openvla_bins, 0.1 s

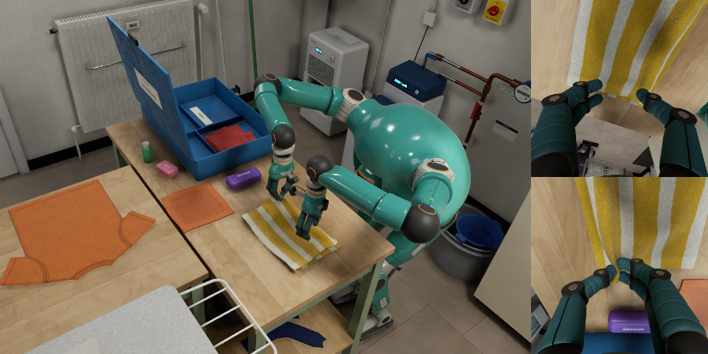R 47 59 1585, -4 76 65, -81 35 -47, 0, tips 0 -11 146, 12 4 146, -12 4 147. L 135 155 1434, -4 77 64, 56 -51 65, 48, tips 0 33 146, 12 -32 147, -12 -32 146. Base. Camera 1925, 4 -76 -64

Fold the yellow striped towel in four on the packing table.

129 125 125 128 128 128 0 128 128 128 128 128 128 128 128 128 128 128 128 128 128 128 96 128 128 128 128 128 128 128 128 128 128 128 128
